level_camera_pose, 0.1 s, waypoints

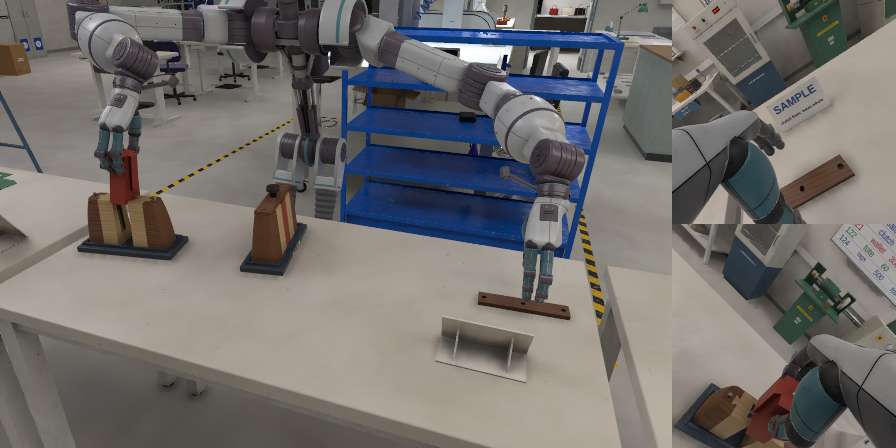R -517 386 1123, -12 99 3, -17 1 -98, 47, tips 22 25 153, 30 92 154, 6 92 154. L 414 547 862, 0 100 0, 28 0 96, 108, tips 21 6 153, 30 -122 155, 6 -122 155. Base. Camera 627, 0 44 90, 100 -1 0
R371597531488599503483501402047t500500500i500500500m500500500 L603637465500600500528500596108t500500500i500500500m500500500 B500500500

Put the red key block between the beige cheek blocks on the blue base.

R370597531492600502483501402032t503536489i499474493m500486497 L603637466500600500528500596108i500499500
